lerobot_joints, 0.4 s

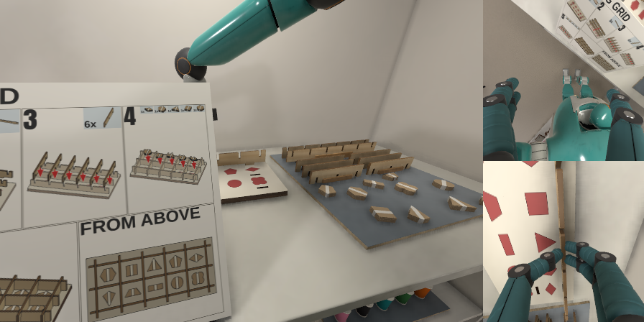R joints 97 58 -104 70 102 -66 63, 580 -333 67, 3 -10 -99, 83 -55 8, 0, tips 0 -9 144, 12 8 146, -12 8 146. L joints 119 65 -52 107 -54 115 -8, 338 154 454, 0 0 -100, 0 -100 0, 126, tips 0 75 145, 12 -74 147, -12 -74 147. Torso joints 465. Base. Head -46 25. Camera 172 -66 267, 63 -65 -42, -72 -70 0
{"right_j1.pos": 97.3, "right_j2.pos": 58.0, "right_j3.pos": -103.8, "right_j4.pos": 70.0, "right_j5.pos": 101.6, "right_j6.pos": -65.7, "right_j7.pos": 63.3, "right_grip.pos": 0, "right_thumb_x.pos": 0.0, "right_thumb_y.pos": -8.9, "right_thumb_z.pos": 144.4, "right_index_x.pos": 11.5, "right_index_y.pos": 8.0, "right_index_z.pos": 146.3, "right_middle_x.pos": -11.5, "right_middle_y.pos": 7.8, "right_middle_z.pos": 146.2, "left_j1.pos": 118.7, "left_j2.pos": 65.0, "left_j3.pos": -51.9, "left_j4.pos": 107.2, "left_j5.pos": -53.8, "left_j6.pos": 115.3, "left_j7.pos": -8.2, "left_grip.pos": 100, "left_thumb_x.pos": 0.0, "left_thumb_y.pos": 75.1, "left_thumb_z.pos": 145.4, "left_index_x.pos": 11.5, "left_index_y.pos": -74.1, "left_index_z.pos": 146.5, "left_middle_x.pos": -11.5, "left_middle_y.pos": -74.1, "left_middle_z.pos": 146.5, "t1.pos": 465.4, "forward.pos": 0.0, "left.pos": 0.0, "turn_left.pos": 0.0, "pan.pos": -45.7, "tilt.pos": 25.1}

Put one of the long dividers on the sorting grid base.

{"right_j1.pos": 96.8, "right_j2.pos": 57.6, "right_j3.pos": -103.7, "right_j4.pos": 69.6, "right_j5.pos": 101.3, "right_j6.pos": -65.3, "right_j7.pos": 63.4, "right_grip.pos": 0, "right_thumb_x.pos": 0.0, "right_thumb_y.pos": 12.7, "right_thumb_z.pos": 132.5, "right_index_x.pos": 11.5, "right_index_y.pos": -9.6, "right_index_z.pos": 137.7, "right_middle_x.pos": -11.5, "right_middle_y.pos": -9.7, "right_middle_z.pos": 137.7, "left_j1.pos": 118.6, "left_j2.pos": 65.0, "left_j3.pos": -52.0, "left_j4.pos": 107.2, "left_j5.pos": -53.8, "left_j6.pos": 115.3, "left_j7.pos": -8.3, "left_grip.pos": 100, "left_thumb_x.pos": 0.0, "left_thumb_y.pos": 75.1, "left_thumb_z.pos": 145.4, "left_index_x.pos": 11.5, "left_index_y.pos": -74.1, "left_index_z.pos": 146.5, "left_middle_x.pos": -11.5, "left_middle_y.pos": -74.1, "left_middle_z.pos": 146.5, "t1.pos": 465.4, "forward.pos": 0.0, "left.pos": 0.0, "turn_left.pos": 0.0, "pan.pos": -45.7, "tilt.pos": 25.0}
